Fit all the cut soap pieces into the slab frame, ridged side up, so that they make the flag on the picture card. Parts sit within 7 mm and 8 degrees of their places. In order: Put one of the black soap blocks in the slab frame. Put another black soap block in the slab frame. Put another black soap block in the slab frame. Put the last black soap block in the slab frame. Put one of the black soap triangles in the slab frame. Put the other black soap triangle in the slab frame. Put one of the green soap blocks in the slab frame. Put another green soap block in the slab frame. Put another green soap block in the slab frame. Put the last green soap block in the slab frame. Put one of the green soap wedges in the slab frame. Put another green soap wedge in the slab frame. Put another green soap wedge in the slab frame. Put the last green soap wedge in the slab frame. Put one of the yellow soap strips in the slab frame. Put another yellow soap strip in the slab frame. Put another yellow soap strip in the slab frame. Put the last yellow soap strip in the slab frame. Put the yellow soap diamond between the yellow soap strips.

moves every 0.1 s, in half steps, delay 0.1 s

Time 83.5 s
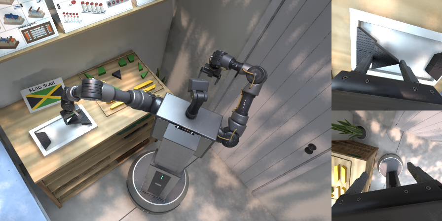C557 R623829522500600500593500464110e663746472 L408878450500600500423500436073e448760432

L500516502e491504517
L500518500
L500518500
L502516500
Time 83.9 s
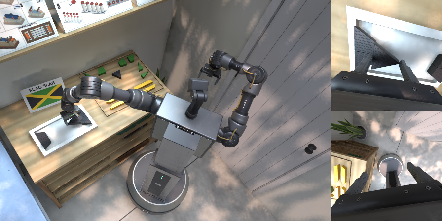C557 R623829522500600500593500464110e663746472 L407881450500600500423500437073e446761435

L502510500
L504506501
L504502503
L504500503
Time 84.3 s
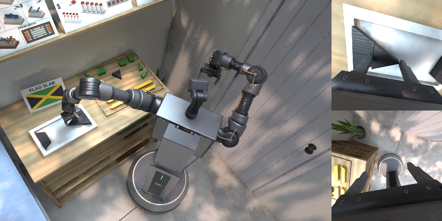C557 R623829522500600500593500464110e663746472 L408883451500600500423500437073e445763434

L504498503
hold
hold
hold
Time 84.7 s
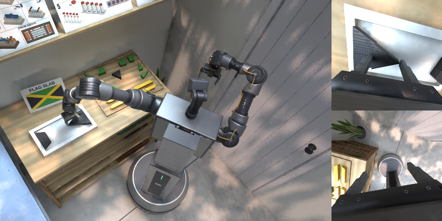C557 R622829522500600500593500464110e663746472 L408883451500600500423500436073e445763435

L500498502500500500514
L500498502500500500508
hold
L502500500
L500500500500500500496
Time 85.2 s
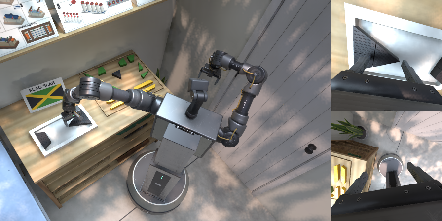C557 R623829522500600500593500464110e663746472 L408883451500600500423500436087e445763435

hold
hold
hold
hold
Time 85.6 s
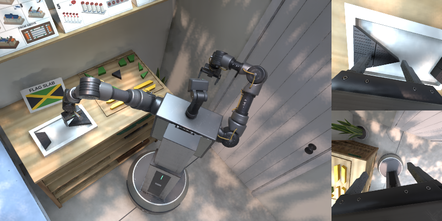C557 R623829522500600500593500464110e663746472 L408883451500600500423500436083e445763435

L502492498
L502482500
L500472500500500500503e514476514
L500468500500500500503e516470525
L500476498500500500503
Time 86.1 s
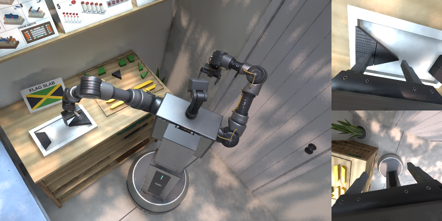C557 R622829522500600500593500464110e663746472 L408880451500600500423500436083e447760436

L500490500500500500495
hold
hold
hold
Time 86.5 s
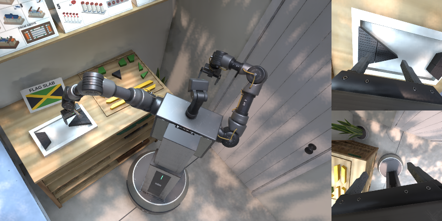C557 R623829522500600500593500464110e663746472 L408877451500600500423500436081e448758438

hold
hold
L500498514500506500500
L499498530500510500500
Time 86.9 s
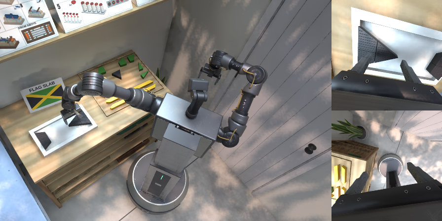C557 R623829522500600500593500464110e663746472 L408877451500600500423500436081e448758438

L500498551500516500500
L502500565500522500505
L505500584500530500500
L509500599500534500504
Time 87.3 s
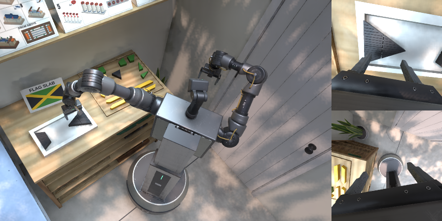C557 R623829522500600500593500464110e663746472 L408877462500600500415500447082e447757447

L515500608500536500500
L519500608500536500500
L524500605500536500500e499500571
L526498601500536500503
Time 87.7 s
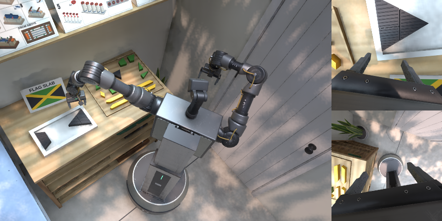C557 R623829522500600500593500464110e663746472 L412877484500600499404499470085e446758460

L534498603500536498500
L539500601502536498500
L543502600502536500500
L547502599502536500500
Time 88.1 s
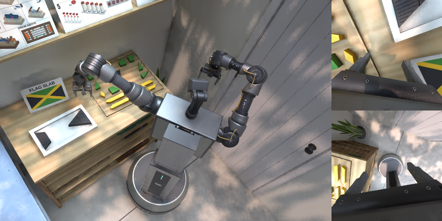C557 R623829522500600500593500464110e663746472 L418877502500600499400500492088e446758470

L552500595500536500500
L554498594500536500504e516504565
L559498590500536500500
L563498587500536500500
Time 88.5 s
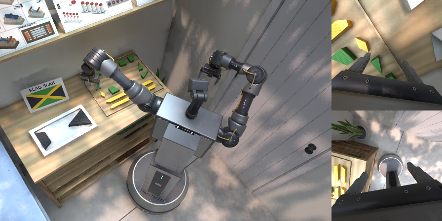C557 R623829522500600500593500464110e663746472 L429877524500600499402500521088e449760486

L568500584500536500500
L570500580502536500497
L575500575502536498500e529504559
L581500574500536498500
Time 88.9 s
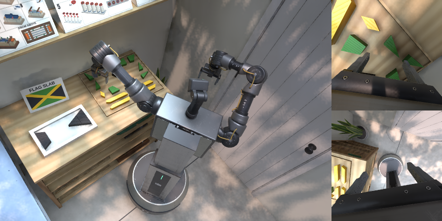C557 R623829522500600500593500464110e663746472 L442877539499600499410500543089e452761495

L586502570500536500500
L585506566502534500500
L574510554502530500500
L564514545500526498500
